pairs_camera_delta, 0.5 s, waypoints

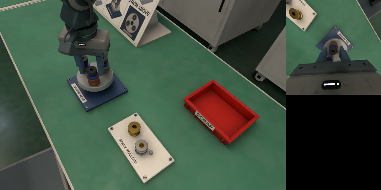R -144 -71 568, -5 61 79, -100 -9 1, 42. Base. Camera 528, 5 -61 -79

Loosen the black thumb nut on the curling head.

position x=+1 y=+0 z=+0 rotation rx=-1.1 ry=+15.6 rz=+20.2 | base forward=+0 left=+0 turn_left=+0.0
